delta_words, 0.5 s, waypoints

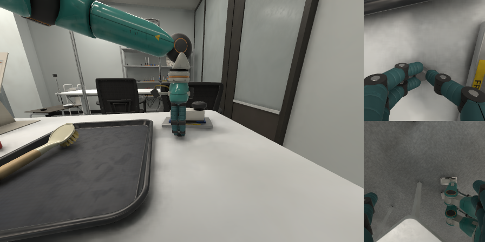R 474 -39 -110, 0 100 -1, -47 0 -88, 126, tips 0 -75 146, 12 74 147, -12 74 147. L -7 154 399, 1 100 -1, 6 1 100, 4, tips 0 10 145, 12 -10 145, -12 -12 147. Base. Head 24 17. Camera 923, 0 30 96, 100 0 0

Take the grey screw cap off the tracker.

L down 2 close 4t500497499i500502500m500504499 B500500500
